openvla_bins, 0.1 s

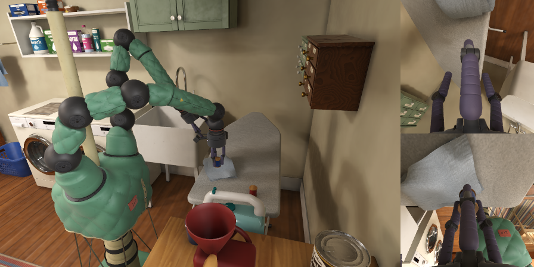R 79 130 1103, 5 91 41, 30 38 -87, 31. L 18 -14 1267, 59 69 42, -79 61 12, 70. Camera 1544, -5 -91 -42

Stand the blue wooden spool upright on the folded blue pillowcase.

129 133 135 128 128 128 56 128 128 128 128 128 128 176
